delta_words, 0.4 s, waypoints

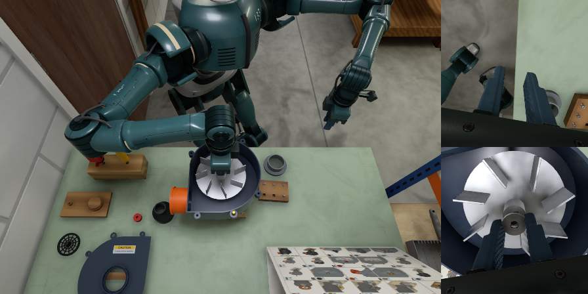R -3 636 301, 0 100 0, 0 0 100, 25. L 366 713 503, 0 100 0, -19 0 -98, 24. Base. Camera 1635, -1 87 50, 100 1 0

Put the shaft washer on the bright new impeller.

R left 1 down 10 close 9 B500500500
